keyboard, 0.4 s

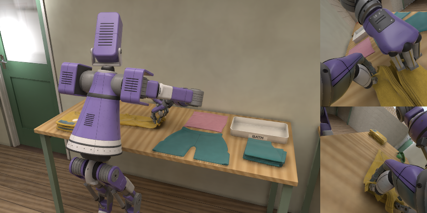R -32 830 1667, -2 100 1, -96 -3 28, 2, tips 16 40 123, 21 57 125, 4 58 125, -13 54 122. L -1 829 1771, -1 100 1, -96 -1 28, 1, tips 16 -42 122, 21 -58 125, 4 -59 124, -12 -56 122. Base. Camera 879, -1 39 92, 100 1 0

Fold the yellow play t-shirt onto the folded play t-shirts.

R> a14 r29 w5 k1 l2 x2 L> a15 r29 w3 l1 x1 ring 0 1 0
